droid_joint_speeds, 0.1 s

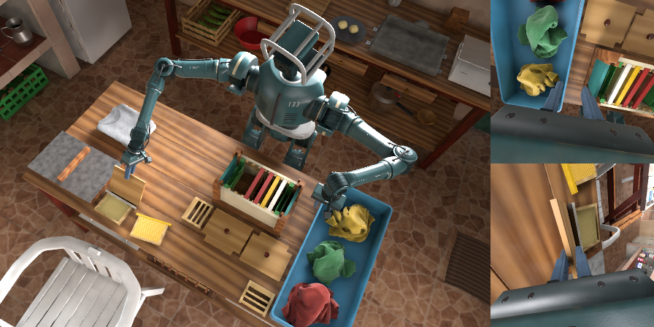R joints 92 65 -118 78 -99 28 -67, 596 -471 99, 62 -1 -79, 79 -1 62, 14. L joints 122 68 -107 109 -75 99 40, 402 335 303, 0 0 -100, -1 -100 0, 36. Torso joints 420. Base. Camera 1020 252 1548, -45 -18 -88, -47 88 6

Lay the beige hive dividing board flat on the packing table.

[-0.25, 0.22, 0.08, 0.30, -1.22, -0.41, 1.06, 0.87, 0.00, 0.00, 0.00, 0.00, 0.00, 0.00, -0.01, 0.68, 0.000, 0.000, 0.000, 0.00]
